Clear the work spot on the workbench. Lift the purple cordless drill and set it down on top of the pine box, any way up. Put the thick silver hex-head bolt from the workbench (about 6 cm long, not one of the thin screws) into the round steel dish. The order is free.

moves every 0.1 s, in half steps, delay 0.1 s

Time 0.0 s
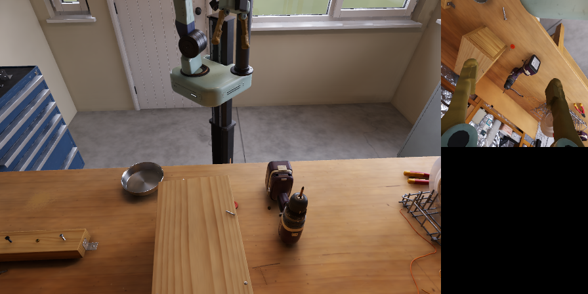C541 R509576457491590457583531548100e467534501

hold
R500504500
R500512500e500512500
R500524500e500528500
R500536500e500540500
R500548500e498544500
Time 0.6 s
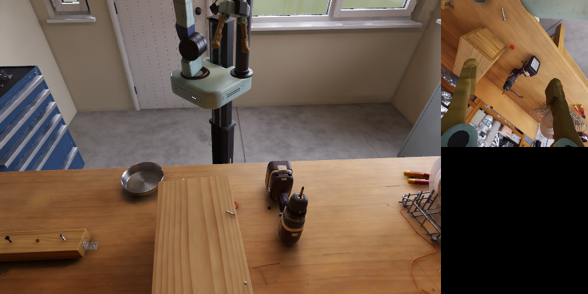C541 R509580457491590457583530548100e467536501

R498556500e498544502
R498550502e498542502
R500542502e500540500
R500538500e500540500
R500538500e500540500
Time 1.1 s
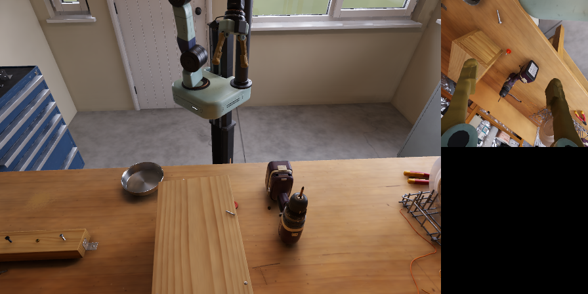C541 R509593458491590457583531547100e467548501

R500540500e500540500
R500540500e500540500
R500540500e500540500
R500538500e500540500
R500538500e500540500
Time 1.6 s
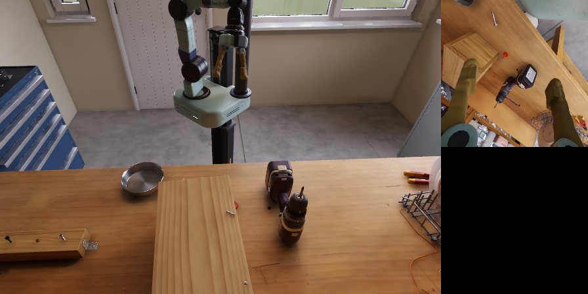C541 R509605457491590457582531548100e467560501

R498538500e500540500
R498540500e500540500
R500540502e500540500
R500536502e500540500
R500526500e502540498
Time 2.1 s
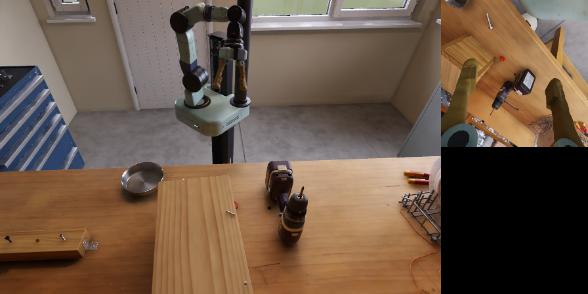C541 R509615458491590457583531548100e467571501

R500514500e502526500
hold
hold
hold
hold
R504502498500510494466
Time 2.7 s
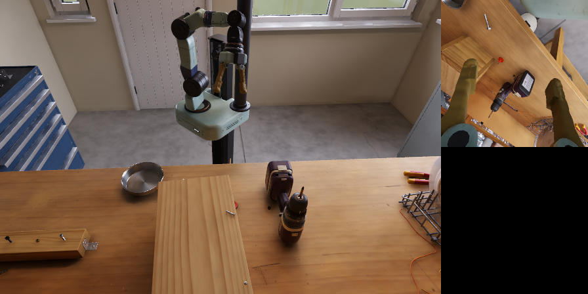C541 R509617458491590457583531548100e467574501

R508504494501520488500
R512506493501526482500
R514506493501530480500
R516506493501534480500
R516506493501534480500
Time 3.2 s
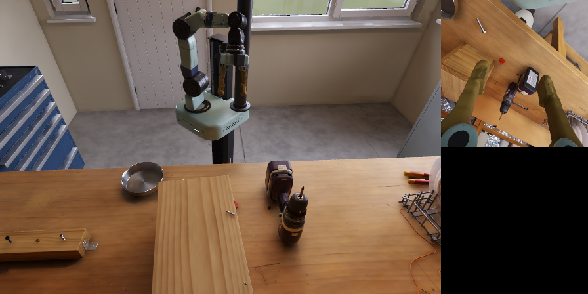C541 R511618456494591459593520532066e469574501

R517508491501534480500
R515508491501534478500
R515506491501534478500
R515506491503532480500
R517506491503532480500
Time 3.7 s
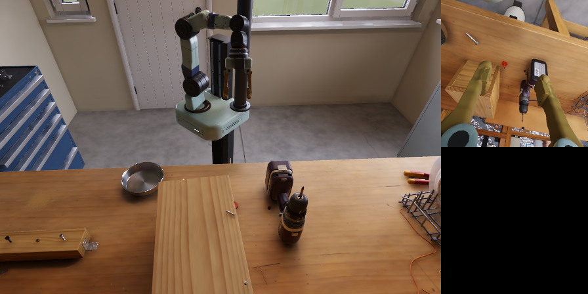C541 R515620454499592462600501500066e471574500

R517506491503534480500
R515506489503534480500
R515508489505534480500
R515506489505534480500
R515506489505532482500
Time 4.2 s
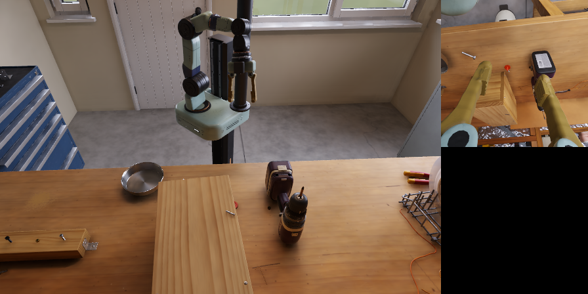C541 R520622451504593465594484469066e474574498

R515506489505532482500
R515506489505534480500
R515506487505534480500
R513506487505534482500
R515506487505534482500
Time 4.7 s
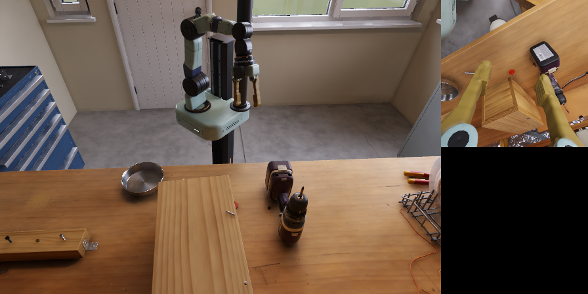C541 R524624447510594467573471438066e477574496

R515506487507534480500
R513506485507534480500
R513506485507534482500
R513508485507532482500
R513508485509532482500
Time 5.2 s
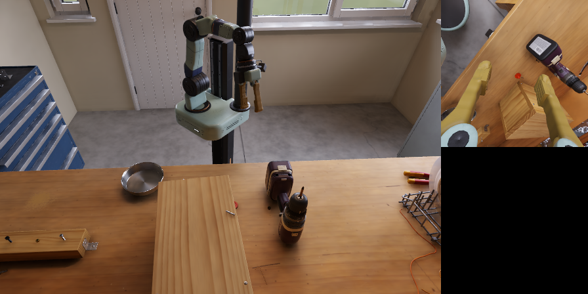C541 R527625444515594469547466419066e479574494

R513506485509534482500
R513506485509534482500
R511506483509534482500
R511508483509534482500
R511506481509534480500
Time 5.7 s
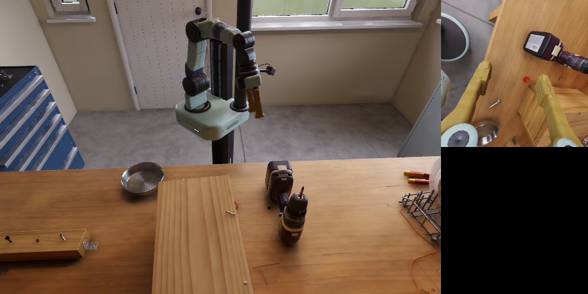C541 R531627439521594472514468406066e482575491

R511506481511532483500
R511506481511532483500
R511508481511534483500
R509508479511534483500
R509508479511532483500
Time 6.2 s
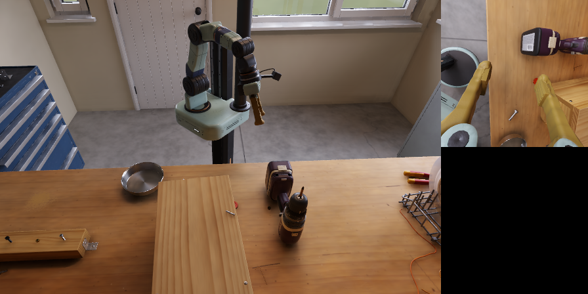C541 R534629433529592473476480405066e484576487

R509508479511532483500
R509508477511532483500
R507508476513532483500
R507508476513532483500
R507508474513532483500
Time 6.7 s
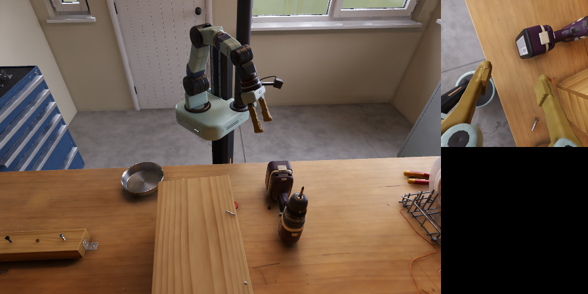C541 R536632428535590474450495414066e485577484

R506510472513532481500
R506510472513532481500
R506510472513532483500
R506512470515532483500
R504512468515532481500
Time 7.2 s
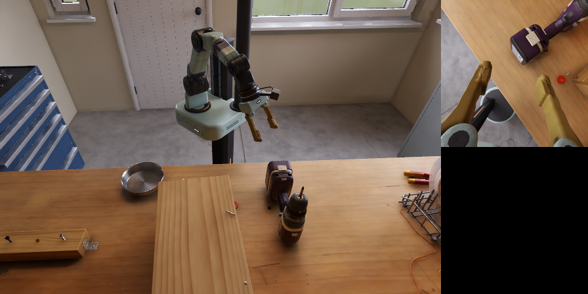C541 R538634420542587474427515433066e487579479

R502512468515530481500
R502514468515530481500
R502516466515530481500
R500516464515530481500
R498518460515530479500
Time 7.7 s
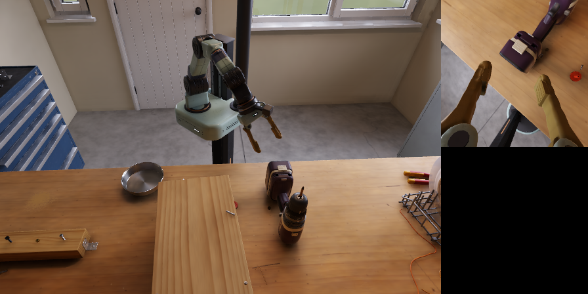C541 R539639411550582474416539462066e488583471

R498522458513530479500
R497526454513528477500
R495530450513526475500
R495538442512524473500
R496548434508520470500
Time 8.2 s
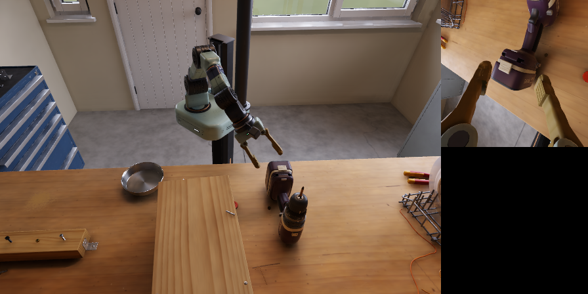C541 R538645400559575471420558488066e487588463

R500562430498510472500
R508570434488500473500
R521570449483494481500
R528560468482492491500
R521534487488494497500
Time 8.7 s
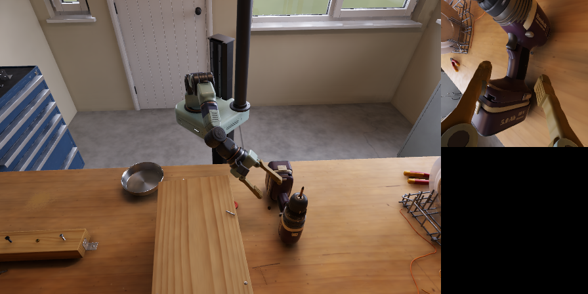C541 R540661383573559466435576491066e486606449

R508512498
hold
R500500500498500500500
hold
hold
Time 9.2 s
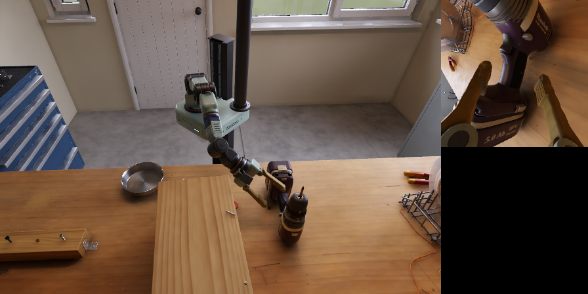C541 R542666381575556465436576486066e487612447

R520514497500500502500
R536528494
R543534492500500502500
R539530492
R530522494
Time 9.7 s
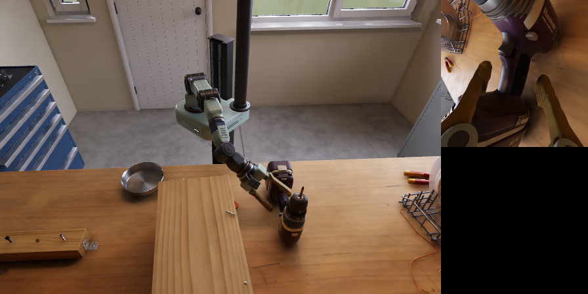C541 R550671380574557465435575486066e492621446

R520516497
R512510499
R508506498
hold
hold
